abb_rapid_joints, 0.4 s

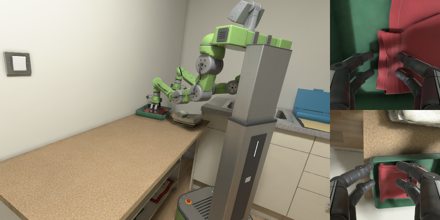R joints -25 36 28 51 130 142 20, 598 68 132, 4 12 -99, -67 74 6, 40, tips 18 -28 147, 18 28 147, -18 28 147, -18 -28 146. L joints 6 11 47 47 136 127 -99, 590 244 28, 5 -2 -100, 67 -74 5, 40, tips 18 28 146, 18 -28 147, -18 -28 146, -18 28 146. Torso joints 677. Base. Camera -657 892 466, 83 -49 -28, -48 -87 10
T_ROB_R: MoveAbsJ [-25.0,35.8,28.3,51.2,129.9,142.1,19.7], vmax, fine, tool0;
T_ROB_R: g_MoveTo 39.8;
T_ROB_R: Set_thumb [18.5,-27.9,146.8];
T_ROB_R: Set_index [18.4,27.9,146.5];
T_ROB_R: Set_middle [-18.4,27.9,146.8];
T_ROB_R: Set_ring [-18.4,-27.9,146.5];
T_ROB_L: MoveAbsJ [5.9,11.1,46.6,47.0,136.3,127.4,-98.5], vmax, fine, tool0;
T_ROB_L: g_MoveTo 39.9;
T_ROB_L: Set_thumb [18.4,27.8,146.2];
T_ROB_L: Set_index [18.4,-28.1,146.5];
T_ROB_L: Set_middle [-18.4,-27.9,146.2];
T_ROB_L: Set_ring [-18.4,27.7,146.4];
Set_torso [676.6];
Set_base [0.0,0.0,0.0];

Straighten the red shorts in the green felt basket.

T_ROB_R: Set_thumb [18.5,-27.6,146.8];
T_ROB_R: Set_index [18.4,27.7,146.5];
T_ROB_R: Set_middle [-18.4,27.8,146.7];
T_ROB_R: Set_ring [-18.4,-27.7,146.5];
T_ROB_L: MoveAbsJ [5.8,11.5,45.9,46.9,136.7,126.9,-98.0], vmax, fine, tool0;
T_ROB_L: g_MoveTo 0.0;
T_ROB_L: Set_thumb [18.4,0.1,136.6];
T_ROB_L: Set_index [18.4,10.1,130.3];
T_ROB_L: Set_middle [-18.4,9.6,130.9];
T_ROB_L: Set_ring [-18.4,-10.8,130.3];
Set_base [0.0,-0.1,0.0];
